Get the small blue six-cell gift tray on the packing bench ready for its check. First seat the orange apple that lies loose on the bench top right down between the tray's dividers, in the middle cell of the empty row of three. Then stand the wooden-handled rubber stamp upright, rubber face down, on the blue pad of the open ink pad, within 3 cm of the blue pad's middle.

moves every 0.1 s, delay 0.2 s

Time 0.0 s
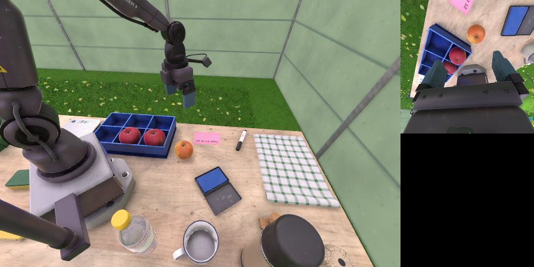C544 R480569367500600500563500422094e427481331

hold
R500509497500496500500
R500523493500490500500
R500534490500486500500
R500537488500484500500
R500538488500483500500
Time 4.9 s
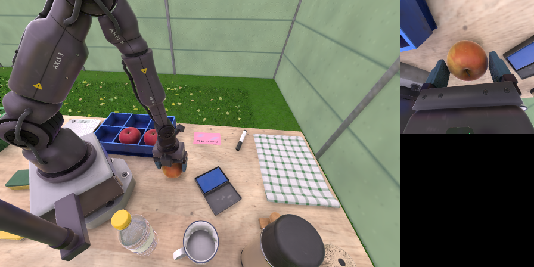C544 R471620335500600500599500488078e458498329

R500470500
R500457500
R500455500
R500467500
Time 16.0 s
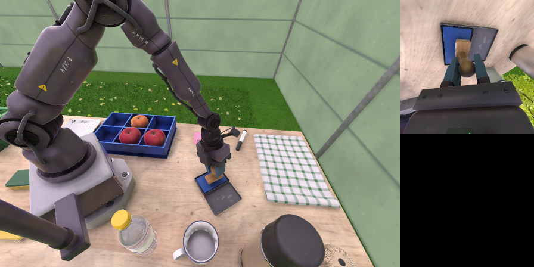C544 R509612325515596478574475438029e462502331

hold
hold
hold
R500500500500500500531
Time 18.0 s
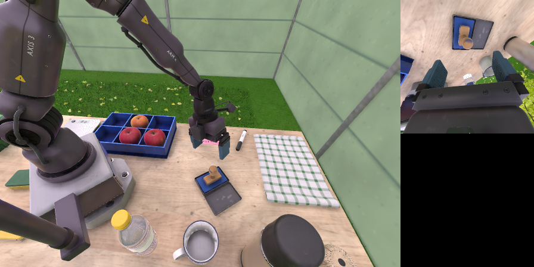C544 R505592330515596478575475439094e448490329

hold
hold
hold
hold
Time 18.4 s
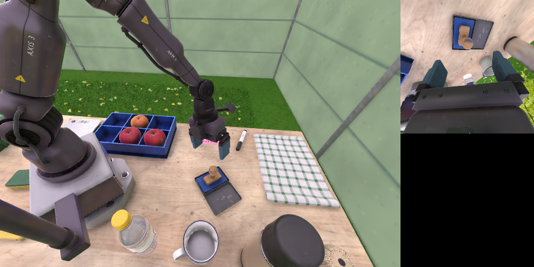C544 R505592330515596478575475438094e448490329

hold
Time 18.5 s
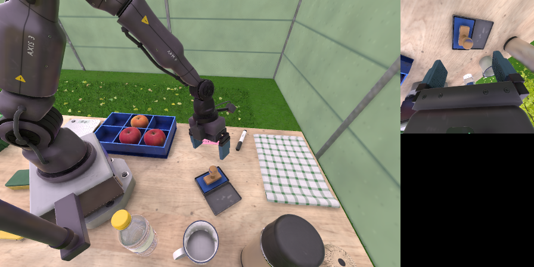C544 R505592330515596478575475438094e448490329

hold
hold
hold
hold
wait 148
done
